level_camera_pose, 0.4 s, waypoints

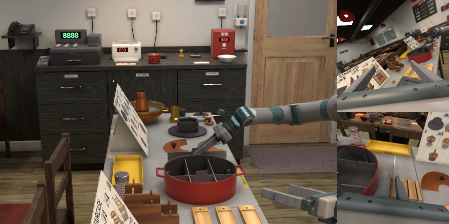R 118 753 1957, -78 62 -5, -6 1 100, 17. L 297 563 1175, -71 7 70, 69 24 68, 128. Base. Camera 829, 0 28 96, 100 0 0
R530688739422562495494501600017 L574641544429507570569524568128 B500500500

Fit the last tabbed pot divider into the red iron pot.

R530688739422562495495501600000 L574641544429507570569525568128
